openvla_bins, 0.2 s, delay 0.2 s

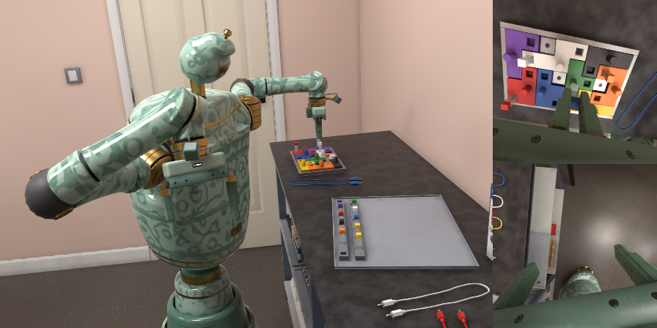R -76 107 937, 19 98 4, -92 20 -33, 110. L 288 -115 2001, 9 94 32, 1 32 -95, 12. Base. Camera 702, -9 -94 -33

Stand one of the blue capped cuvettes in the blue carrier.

128 128 128 128 128 128 255 125 129 143 128 127 128 0 128 128 128
